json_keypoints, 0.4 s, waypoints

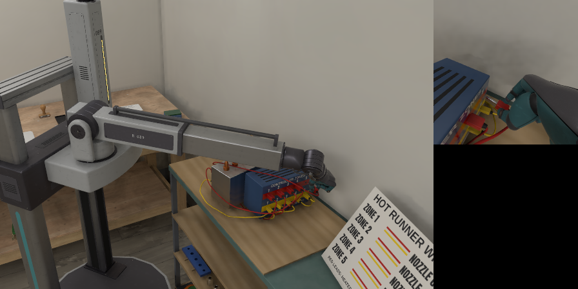R 833 272 966, -28 18 -94, 62 79 -4, 0, tips 16 38 121, 16 62 122, 7 32 70, -8 29 64, -17 31 57. Base. Camera 1029 -1101 1884, -35 80 -48, 91 41 1
{"arm": {"points": [867.4, 250.9, 1078.7, 827.2, 264.5, 966.0, 839.5, 280.3, 965.3], "thumb": [16.4, 38.3, 121.5], "index": [15.7, 62.3, 122.1], "middle": [6.7, 32.5, 70.1], "ring": [-7.7, 29.0, 63.8], "little": [-17.0, 31.3, 56.5]}, "base": [0.0, 0.0, 0.000]}

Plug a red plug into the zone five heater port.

{"arm": {"points": [862.1, 255.7, 1081.7, 825.5, 264.8, 967.4, 837.2, 281.2, 966.7], "thumb": [18.8, 74.2, 99.6], "index": [23.7, 22.6, 101.4], "middle": [6.7, 32.4, 69.9], "ring": [-7.9, 29.3, 62.5], "little": [-16.5, 31.4, 57.3]}, "base": [-0.1, -0.3, 0.000]}
